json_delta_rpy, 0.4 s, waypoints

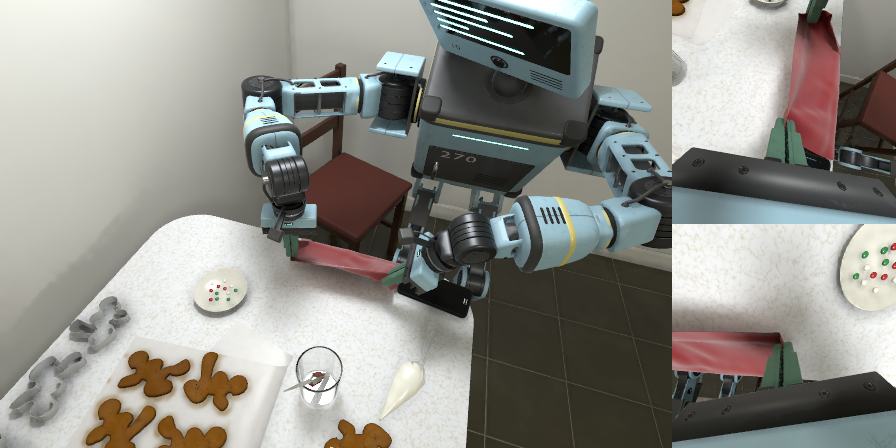R 508 -373 67, 2 0 -100, 32 -95 0, 2. L 524 -146 78, 0 -60 -80, -100 0 0, 2. Camera 1030 -127 722, -68 -19 -70, -30 95 4

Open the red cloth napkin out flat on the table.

{"right": {"position": {"x": 106.8, "y": 0.2, "z": -33.1}, "rotation": {"roll": -0.4, "pitch": -0.5, "yaw": -6.8}, "grip": 0.03}, "left": {"position": {"x": 110.0, "y": 2.0, "z": -34.7}, "rotation": {"roll": -3.5, "pitch": 0.0, "yaw": 5.1}, "grip": 0.00}}
